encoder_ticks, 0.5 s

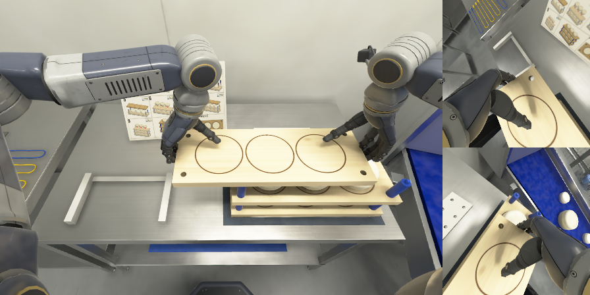R joints 63 101 -88 98 88 -98 126, 452 -318 287, 1 38 -93, 0 -93 -38, 96, tips 15 -12 123, 21 105 124, 4 106 125, -13 106 122, -28 105 102. L joints 20 102 -92 91 97 -102 162, 449 66 284, 2 -37 -93, 1 -93 37, 96, tips 15 12 123, 21 -106 124, 4 -107 125, -12 -106 122, -28 -105 102. Torso joints 651. Base. Head 0 52. Camera 111 -1 706, 62 0 -79, 0 -100 0
2760,3193,1044,3166,3050,930,3477,96,15,-12,123,21,105,124,4,106,125,-13,106,122,-28,105,102,2274,3212,1000,3088,3148,892,3886,96,15,12,123,21,-106,124,4,-107,125,-12,-106,122,-28,-105,102,651,0,0,2048,2047,2634

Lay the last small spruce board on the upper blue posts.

2872,3177,1033,3061,3031,986,3254,88,15,-12,123,20,88,129,4,87,126,-12,101,123,-29,106,101,2032,3191,982,2901,3150,897,3943,89,15,12,123,21,-86,129,5,-88,127,-13,-102,123,-28,-105,102,651,0,0,2048,2049,2635
